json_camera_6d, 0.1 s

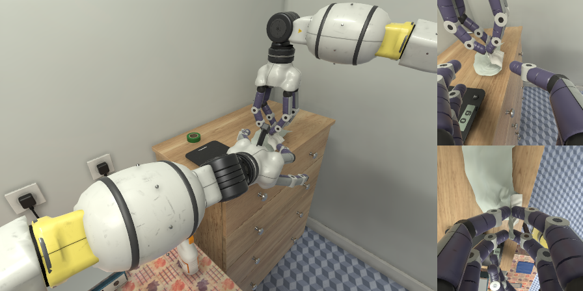R 209 -76 904, 2 85 52, 82 28 -50, 0, tips 30 -10 235, 29 14 235, -29 8 236, -29 -15 235. L 181 29 788, 51 -11 86, 81 41 -42, 101, tips 29 10 233, 29 -117 235, -29 -117 235, -29 117 235. Camera 1485, -2 -85 -52
{"right": {"position": [0.209, -0.076, 0.904], "rotation": [0.570, -0.437, 0.696, 0.822, 0.279, -0.497], "gripper": 0.000, "thumb": [0.030, -0.010, 0.235], "index": [0.029, 0.014, 0.235], "middle": [-0.029, 0.008, 0.236], "ring": [-0.029, -0.015, 0.235]}, "left": {"position": [0.181, 0.029, 0.788], "rotation": [0.300, -0.906, -0.298, 0.809, 0.407, -0.424], "gripper": 0.101, "thumb": [0.029, 0.010, 0.233], "index": [0.029, -0.117, 0.235], "middle": [-0.029, -0.117, 0.235], "ring": [-0.029, 0.117, 0.235]}}

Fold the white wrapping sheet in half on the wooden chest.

{"right": {"position": [0.209, -0.077, 0.903], "rotation": [0.570, -0.436, 0.697, 0.822, 0.280, -0.497], "gripper": 0.000, "thumb": [0.030, 0.005, 0.227], "index": [0.029, -0.009, 0.224], "middle": [-0.029, -0.016, 0.224], "ring": [-0.029, 0.008, 0.225]}, "left": {"position": [0.205, 0.030, 0.793], "rotation": [0.300, -0.894, -0.334, 0.759, 0.435, -0.485], "gripper": 0.101, "thumb": [0.029, 0.011, 0.233], "index": [0.029, -0.117, 0.234], "middle": [-0.029, -0.117, 0.234], "ring": [-0.029, 0.117, 0.234]}}
